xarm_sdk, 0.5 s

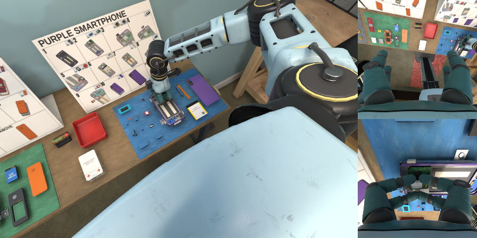R 452 -237 860, 1 9 -100, -99 14 0, 4, tips 19 -10 108, 19 10 109, -19 6 108, -19 -6 108. L 508 172 1317, 0 0 -100, 0 -100 0, 112, tips 19 66 131, 19 -66 131, -19 -66 131, -19 66 131. Base. Head -40 64. Camera 102 -44 1461, 33 -28 -90, -65 -76 0
right.set_servo_cartesian([451.8, -237.0, 859.8, 180.0, 4.9, -98.1])
right.set_gripper_position(30)
right.move_thumb(18.6, -9.9, 108.5)
right.move_index(18.6, 10.3, 109.4)
right.move_middle(-18.6, 6.3, 107.9)
right.move_ring(-18.6, -6.3, 107.8)
left.set_servo_cartesian([508.4, 172.3, 1316.8, -179.9, 0.1, 0.0])
left.set_gripper_position(850)
left.move_thumb(18.6, 66.1, 131.0)
left.move_index(18.6, -66.1, 131.0)
left.move_middle(-18.6, -66.1, 131.0)
left.move_ring(-18.6, 66.1, 131.0)
base.move(0.0, 0.0, 0.0)
head.move(-40.4, 63.9)

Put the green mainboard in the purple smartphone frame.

right.set_servo_cartesian([451.4, -236.6, 855.0, 180.0, 4.9, -98.1])
right.set_gripper_position(2)
right.move_thumb(18.6, -6.9, 107.5)
right.move_index(18.6, 4.2, 105.5)
right.move_middle(-18.6, 3.8, 106.1)
right.move_ring(-18.6, -3.8, 106.1)
left.set_servo_cartesian([508.3, 172.3, 1316.8, -179.9, 0.1, 0.0])
base.move(0.2, -0.1, 0.0)
